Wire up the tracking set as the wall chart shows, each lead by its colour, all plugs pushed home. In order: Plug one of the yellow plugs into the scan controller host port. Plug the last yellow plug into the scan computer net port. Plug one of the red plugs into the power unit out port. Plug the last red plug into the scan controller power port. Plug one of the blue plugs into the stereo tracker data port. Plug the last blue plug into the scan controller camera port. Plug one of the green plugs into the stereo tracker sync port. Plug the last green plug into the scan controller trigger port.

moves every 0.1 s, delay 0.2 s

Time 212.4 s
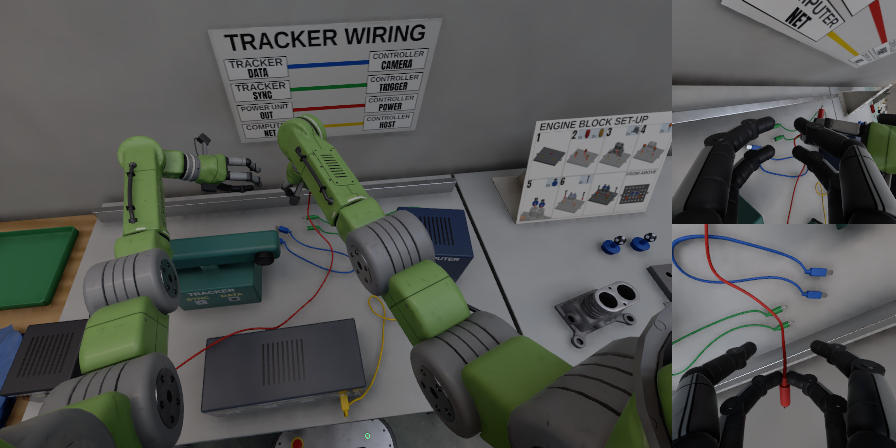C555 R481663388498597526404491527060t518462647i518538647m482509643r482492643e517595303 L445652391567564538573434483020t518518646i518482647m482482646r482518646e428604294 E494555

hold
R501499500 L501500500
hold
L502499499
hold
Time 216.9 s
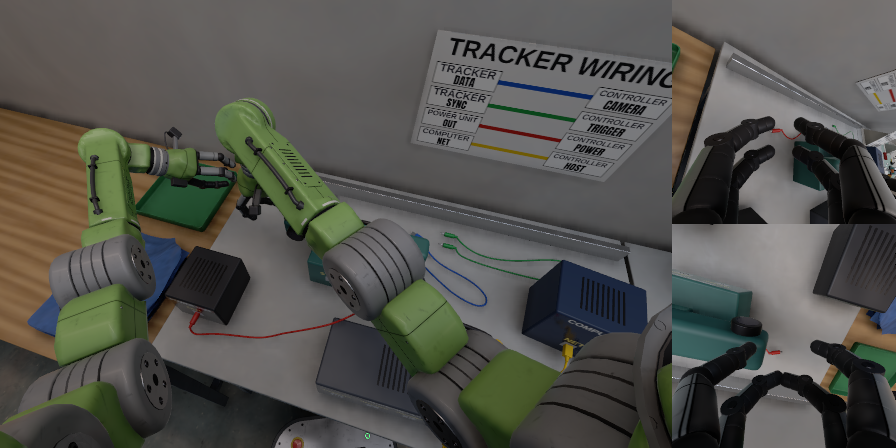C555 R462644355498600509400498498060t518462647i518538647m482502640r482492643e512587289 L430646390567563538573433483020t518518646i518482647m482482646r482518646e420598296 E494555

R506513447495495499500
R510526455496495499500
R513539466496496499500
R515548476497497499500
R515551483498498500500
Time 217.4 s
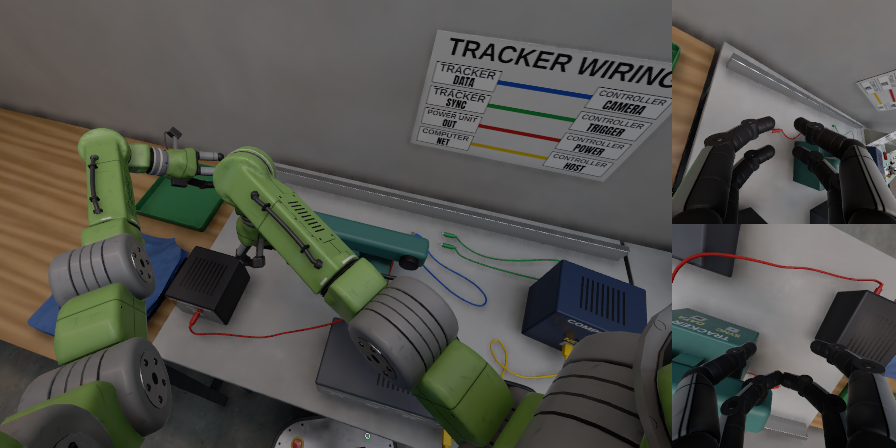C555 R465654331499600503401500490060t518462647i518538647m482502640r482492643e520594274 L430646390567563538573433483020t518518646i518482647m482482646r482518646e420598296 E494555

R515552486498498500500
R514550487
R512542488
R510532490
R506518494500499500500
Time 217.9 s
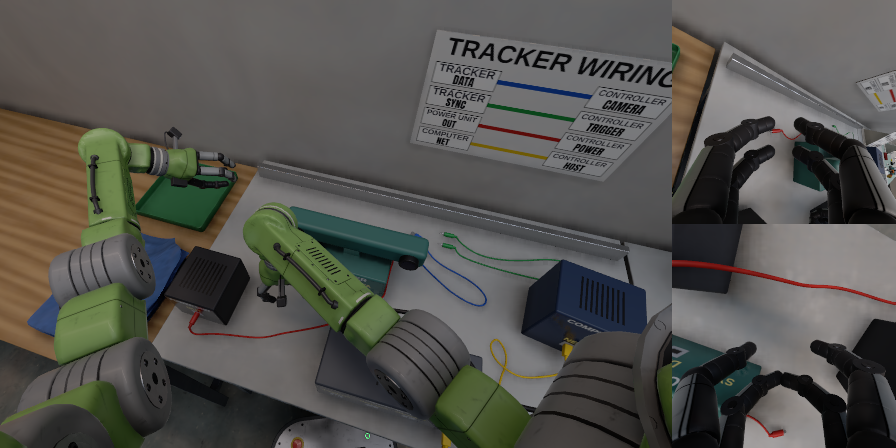C555 R471679324500600500401500487060t518462647i518538647m482502640r482492643e524605268 L430646390567564538573434483020t518518646i518482647m482482646r482518646e420598296 E494555

Re504528497
R501500499
hold
R501497499 L501499498501501501500
R498484501500500501500 L501502496506507506500
R495469503e498495502 L500504494512514512500e501501501
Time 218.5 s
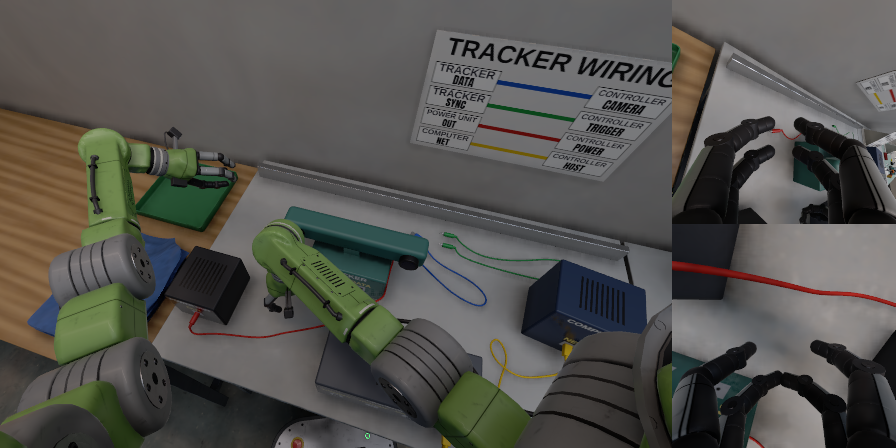C555 R473684323500600500401500486060t518462647i518538647m482502640r482492643e525607268 L430646390567564538573434483020t518518646i518482647m482482646r482518646e420598296 E494555

R492456506500499502500 L500506492517521518500
R491449507500499503500 L500507491520525521500e505513496
R490444508500498504500 L500507491520527521500
R490444507500498504500 L500506492520528521500
R490444508500498505500 L499505493519530521500
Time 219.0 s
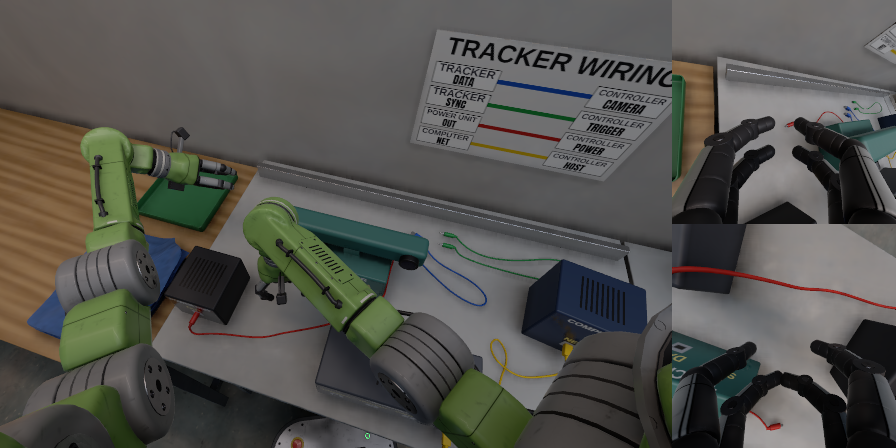C555 R469664326496600501401496485060t518462647i518538647m482502640r482492643e524600269 L429649387561571536575463445020t518518646i518482647m482482646r482518646e422602294 E494555

R491445507500497506500 L500507492518531521500
R491445507500497507500 L500505493517531520500
R491445508500496508500 L501505493516531520500
R491445509500496509500 L501504494515532519500
R495447511500495510500 L501505494515533519500
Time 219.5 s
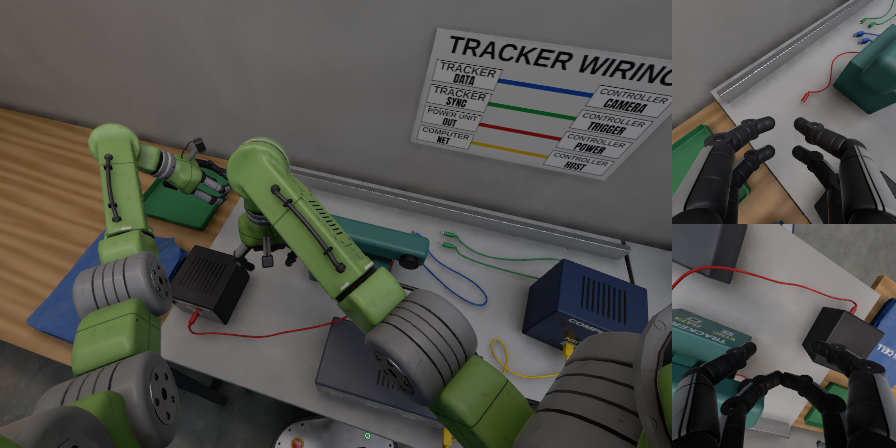C555 R463636330486599501403486480060t518462647i518538647m482502640r482492643e522591274 L428652384551581530539510409020t518518646i518482647m482482646r482518646e425606293 E494555

R505455521501494513500 L500505494514534518500
R517467532502494515500 L500505494513535518500
R527484540502494516500 L501505494512535517500
R532499543503493516500 L501505494511535517500
R531517541504493517500 L501505494510536517500
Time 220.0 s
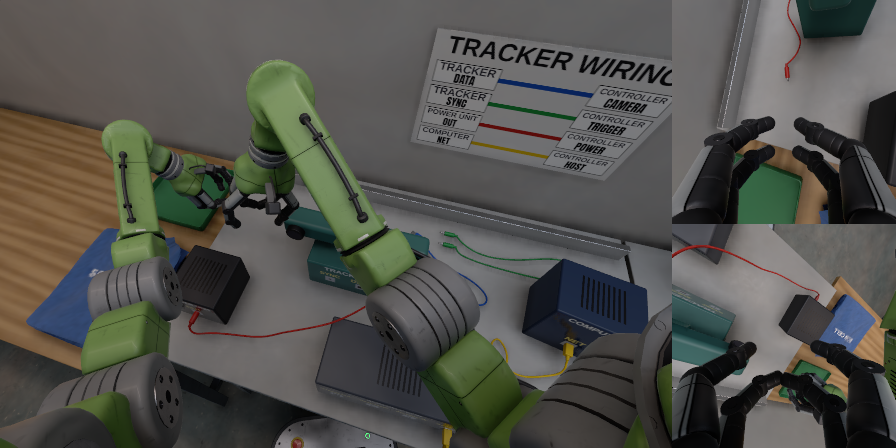C555 R464614341465594500411466471060t518462647i518538647m482502640r482492643e525586282 L427656381540588525475536410020t518518646i518482647m482482646r482518646e428609293 E494555

R526530538504493518500 L500504494509536516500
R522540534504494518500 L500505493508537516500
R520543531505495517500 L500505493507537515500
R519545530506495516500 L500505494506538515500
R518544529506496515500 L500505494505538514500
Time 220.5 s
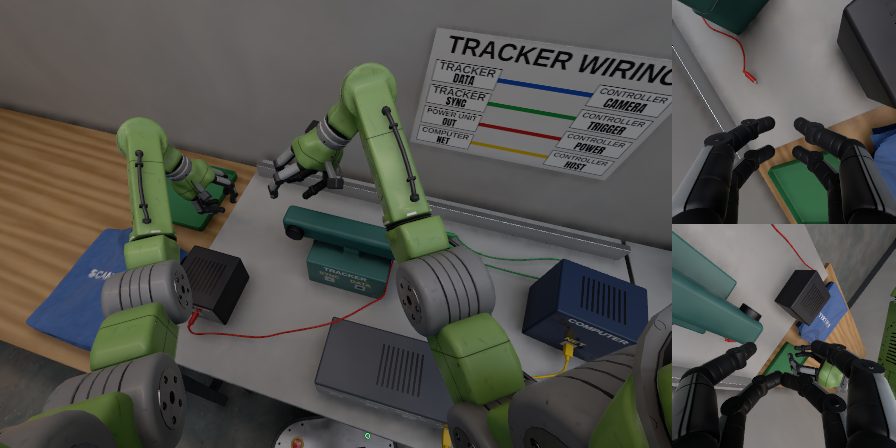C555 R476625361439579498429444458060t518462647i518538647m482502640r482492643e535598291 L426659378527594518418533453020t518518646i518482647m482482646r482518646e431611293 E494555

R515538526505497512500 L500505494504538513500
R512530519504498509500 L500505494503538513500
R506517510 L499505494502539513500
L500505493501539512500
L499505492500539511500
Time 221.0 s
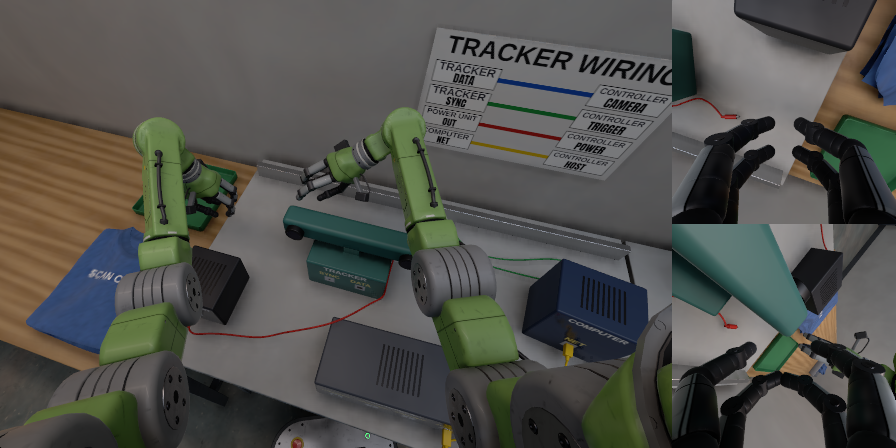C555 R483644375423564499446433449060t518462647i518538647m482502640r482492643e540605298 L425662375514598512402512518020t518518646i518482647m482482646r482518646e434613293 E494555

L499506491499539511500
L499506492498539510500
R501500499 L500507493496539510500
L499508493495540509500
L500508492495539508500
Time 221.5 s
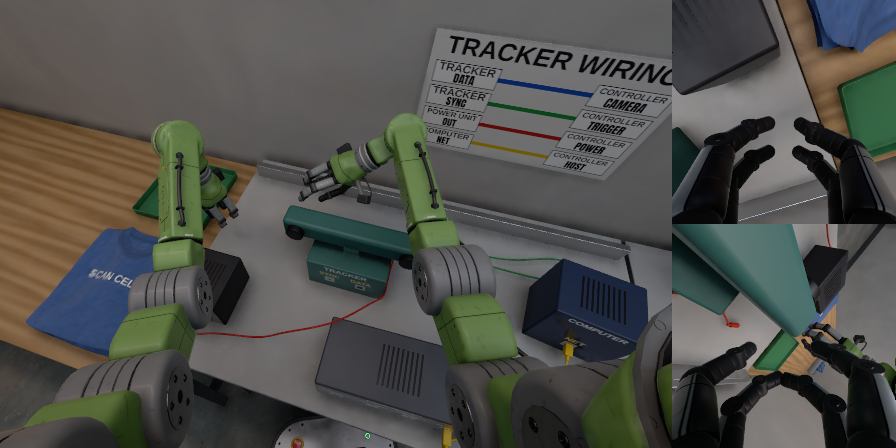C555 R483644375423564499445434449060t518462647i518538647m482502640r482492643e540605298 L424666372501600505436497577020t518518646i518482647m482482646r482518646e438615294 E494555

L499506492495533507500
L499505493496526505500
L499503495498515503500
L500501497
hold
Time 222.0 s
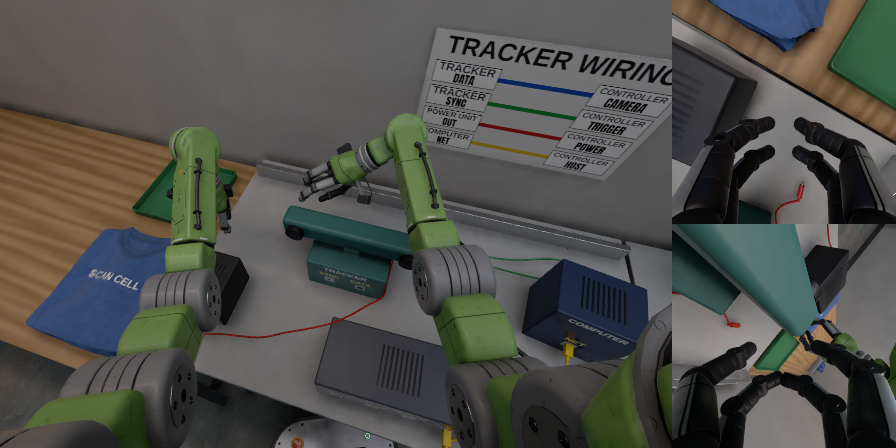C555 R484644375423564499445434449060t518462647i518538647m482502640r482492643e540605298 L423669369490600499489500599020t518518646i518482647m482482646r482518646e440617293 E494555

hold
hold
R500499499
R499499498 L499498498
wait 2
R500499499
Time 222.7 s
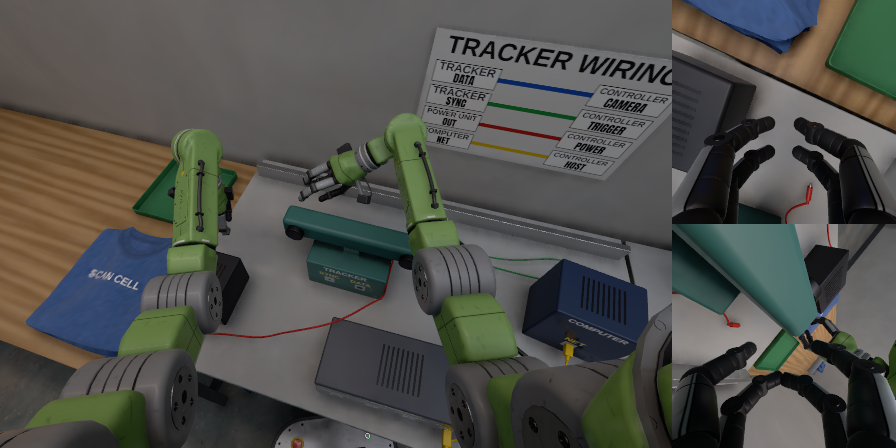C555 R483644375423564499445434449060t518462647i518538647m482502640r482492643e540606298 L423670369490599499491500600020t518518646i518482647m482482646r482518646e440617292 E494555

hold
B501500499
B507498489
B518493472
B529489454
B535486444
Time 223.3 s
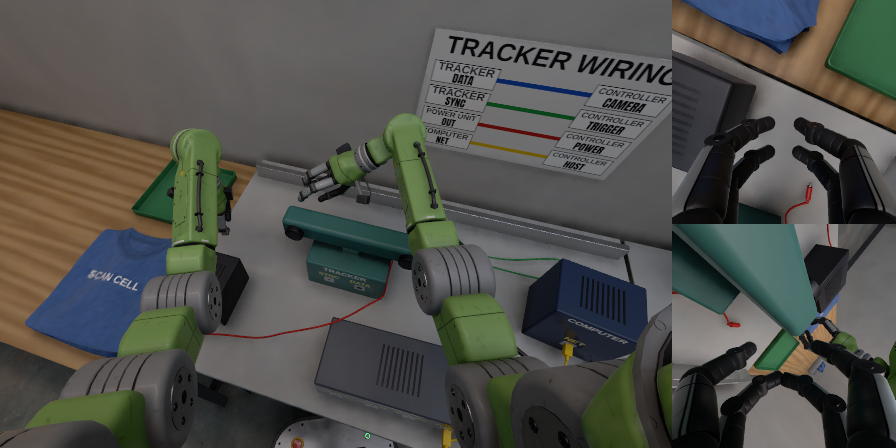C555 R483644376423564500445434449060t518462647i518538647m482502640r482492643e542606301 L423669369490599500491499600020t518518646i518482647m482482646r482518646e442617296 E494555

R505503505499500501500 B536486443
B531488451
B520492468
hold
hold
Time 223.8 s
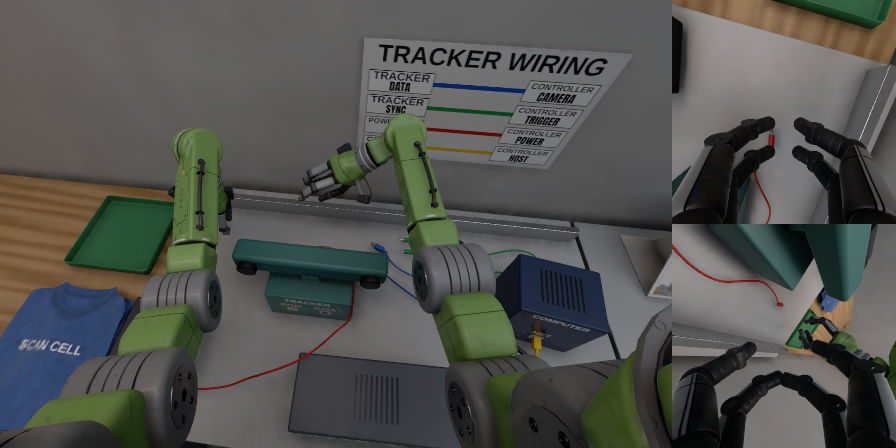C556 R483645374423563499446433450060t518462647i518538647m482502640r482492643e540605295 L423670367489599498491501600020t518518646i518482647m482482646r482518646e440617290 E494555

hold
hold
hold
hold
hold
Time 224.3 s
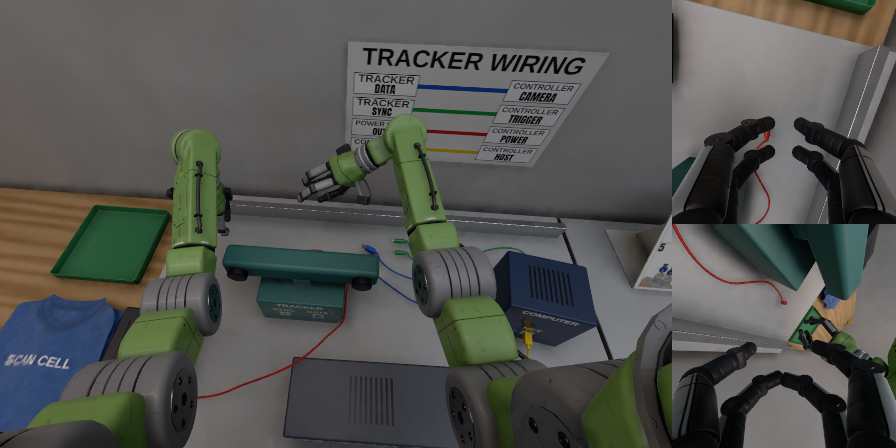C555 R483644376423564500445434449060t518462647i518538647m482502640r482492643e541606301 L423669370490599500491499600020t518518646i518482647m482482646r482518646e441617295 E494555

hold
hold
hold
Rm500502504r500499502
Rm500518507r500487503
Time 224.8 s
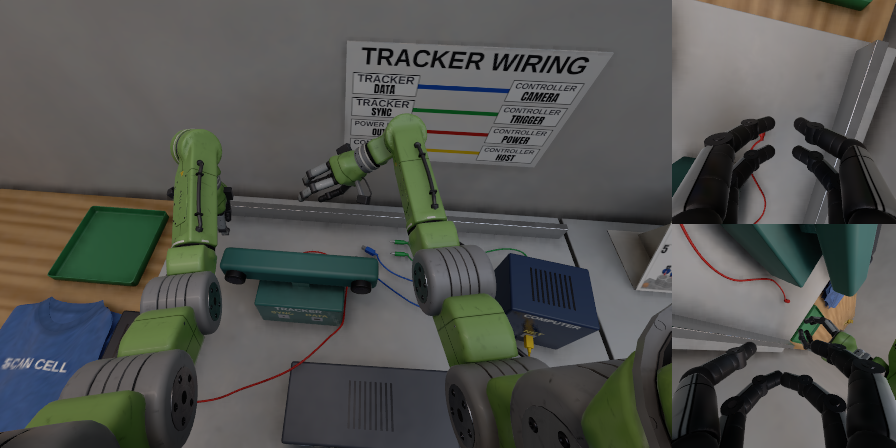C555 R483644375423564499446433449060t518462647i518538647m482502640r482492643e540606297 L423669368489599499491500600020t518518646i518482647m482482646r482518646e440617292 E494555

Rm500517506
Rm500515503
Rm500507501
hold
hold
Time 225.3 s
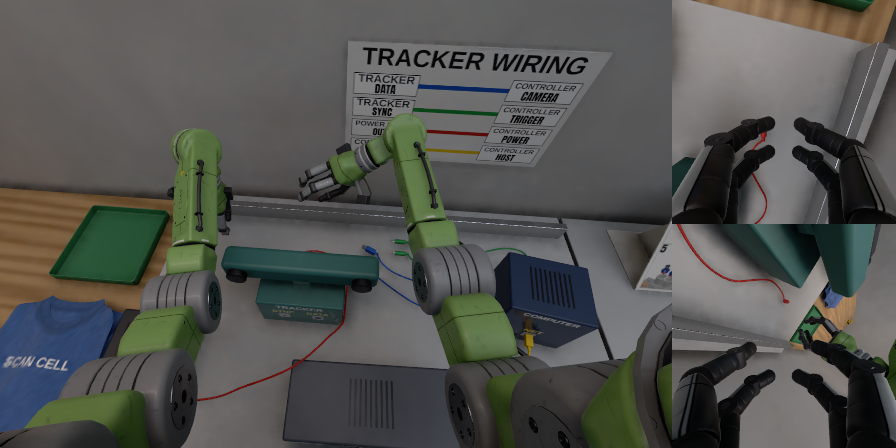C555 R483645375423564499445433449060t518462647i518538647m482519646r482480646e540605298 L423670368490599499491500600020t518518646i518482647m482482646r482518646e440617292 E494555

hold
hold
hold
hold
hold
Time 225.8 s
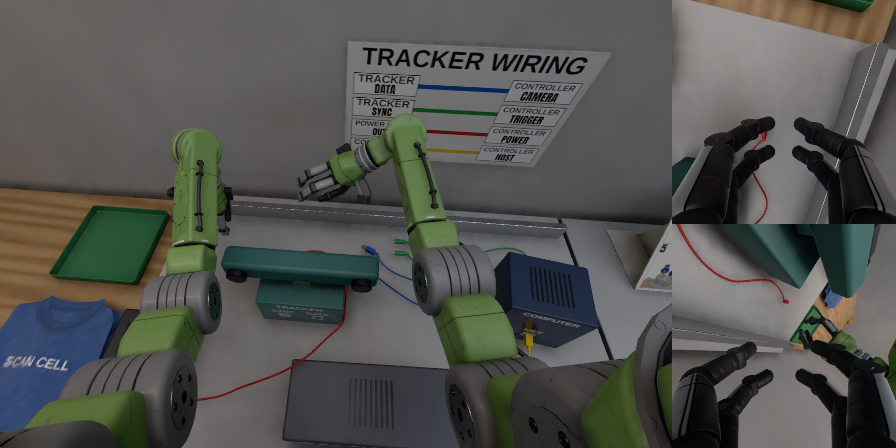C555 R483644375423564499445433449060t518462647i518538647m482521646r482479647e540605298 L423670369490599499491500600020t518518646i518482647m482482646r482518646e440617293 E494555

R501499499
hold
hold
hold
Re500494502 L502507491e501499494
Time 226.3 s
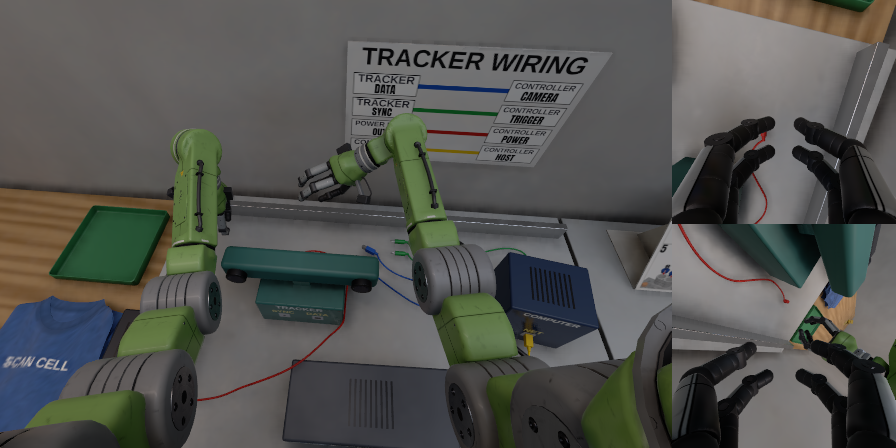C555 R483644375423564499445433449060t518462647i518538647m482521646r482479647e540605298 L423670369490599499491500600020t518518646i518482647m482482646r482518646e440617293 E494555

L503515483
L504525477
R501500497 L504530477
L503528483
L502523490
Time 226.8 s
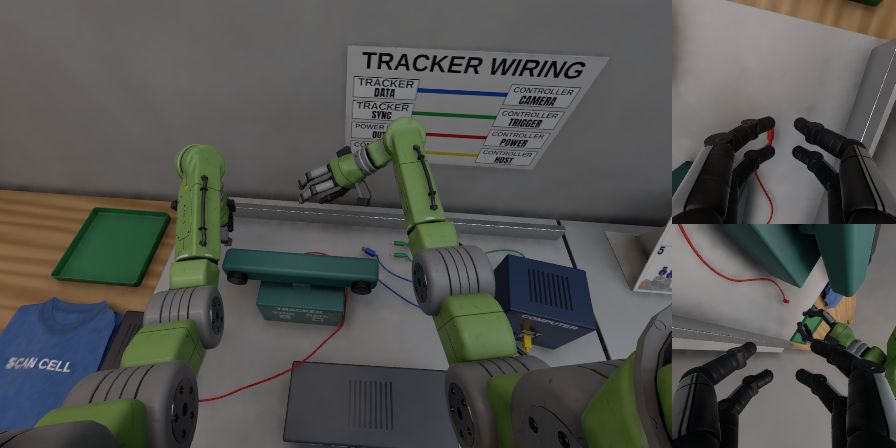C555 R483647375423564499446433449060t518462647i518538647m482521646r482479647e540606298 L424679362490599499491500600020t518518646i518482647m482482646r482518646e441624285 E494555

L501514495
hold
hold
hold
hold
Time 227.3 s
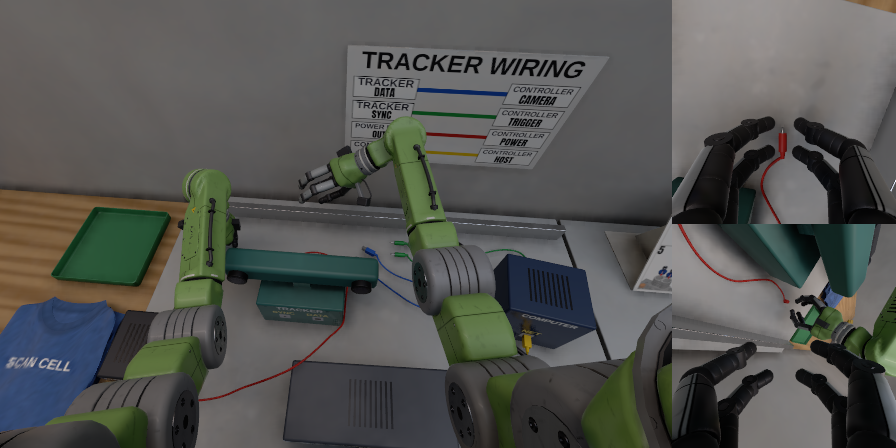C555 R483646375423564499445433449060t518462647i518538647m482521646r482479647e540606298 L425687359490599499491500600020t518518646i518482647m482482646r482518646e442626282 E494555

hold
L501499499
L501499500
hold
hold
hold
